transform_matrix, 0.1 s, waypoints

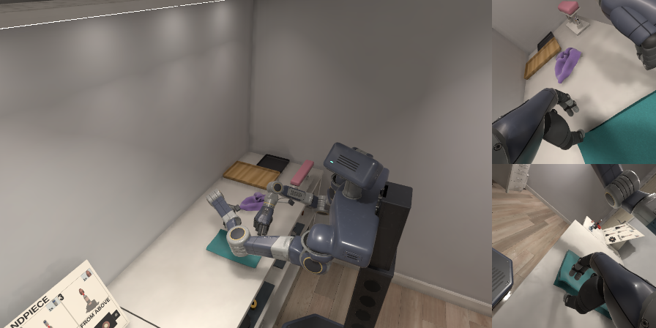R 393 -83 61, 0 18 -98, -1 98 18, 35, tips 15 22 124, 24 72 125, 6 72 125, -10 40 66, -21 39 59. L 592 -83 60, 0 8 -100, -2 100 8, 34, tips 15 -22 125, 24 -72 125, 6 -71 125, -10 -40 66, -21 -40 59. Base. Camera -35 1060 1179, 37 -78 -51, -90 -44 2
right matrix: -1.000 -0.014 0.001 0.393 -0.013 0.983 0.183 -0.083 -0.004 0.183 -0.983 0.061; gripper: 0.035; thumb: 0.015 0.022 0.124; index: 0.024 0.072 0.125; middle: 0.006 0.072 0.125; ring: -0.010 0.040 0.066; little: -0.021 0.039 0.059
left matrix: -1.000 -0.018 -0.002 0.592 -0.018 0.997 0.077 -0.083 0.001 0.077 -0.997 0.060; gripper: 0.034; thumb: 0.015 -0.022 0.125; index: 0.024 -0.072 0.125; middle: 0.006 -0.071 0.125; ring: -0.010 -0.040 0.066; little: -0.021 -0.040 0.059
base: 0.000 0.000 0.000

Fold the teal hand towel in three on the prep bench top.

right matrix: -1.000 -0.013 -0.002 0.393 -0.013 0.984 0.176 -0.084 -0.001 0.176 -0.984 0.063; thumb: 0.015 0.021 0.124; index: 0.024 0.072 0.126; little: -0.021 0.040 0.059
left matrix: -1.000 -0.018 -0.003 0.592 -0.018 0.997 0.078 -0.083 0.002 0.078 -0.997 0.062; thumb: 0.015 -0.022 0.124; middle: 0.006 -0.072 0.125; little: -0.021 -0.039 0.059
